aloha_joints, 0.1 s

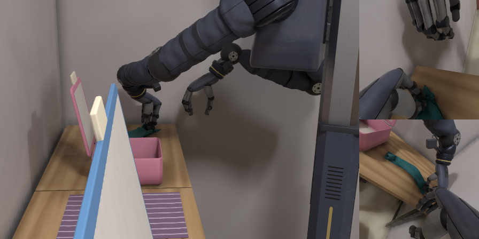R joints -19 24 -11 137 15 -75 6, 349 -179 84, 0 -1 -100, 94 35 -1, 38, tips 15 20 124, 21 73 125, 4 73 125, -12 74 121, -28 76 109. L joints 55 -10 -72 38 87 -60 -71, 512 -156 19, 0 0 -100, 24 97 -1, 0, tips 14 -33 124, 19 -48 125, 6 -48 126, -12 -47 122, -28 -49 109. Torso joints 737. Base. Camera -138 1306 510, 34 -90 -28, -94 -35 1
[0.960, -0.172, -1.257, 0.660, 1.510, -1.039, -1.238, 0.00, 0.014, -0.033, 0.124, 0.019, -0.048, 0.125, 0.006, -0.048, 0.126, -0.012, -0.047, 0.122, -0.028, -0.049, 0.109, -0.333, 0.420, -0.199, 2.392, 0.270, -1.304, 0.102, 0.40, 0.015, 0.020, 0.124, 0.021, 0.073, 0.125, 0.004, 0.073, 0.125, -0.012, 0.074, 0.121, -0.028, 0.076, 0.109, 0.737, 0.000, 0.000, 0.000]

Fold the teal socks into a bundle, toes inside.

[0.988, -0.148, -1.329, 0.697, 1.578, -1.016, -1.209, 0.00, 0.018, -0.059, 0.114, 0.020, -0.033, 0.118, 0.005, -0.041, 0.122, -0.012, -0.047, 0.122, -0.027, -0.049, 0.109, -0.332, 0.419, -0.199, 2.392, 0.270, -1.305, 0.102, 0.40, 0.015, 0.020, 0.124, 0.021, 0.073, 0.125, 0.004, 0.074, 0.125, -0.012, 0.074, 0.121, -0.028, 0.076, 0.109, 0.737, 0.000, 0.000, 0.000]
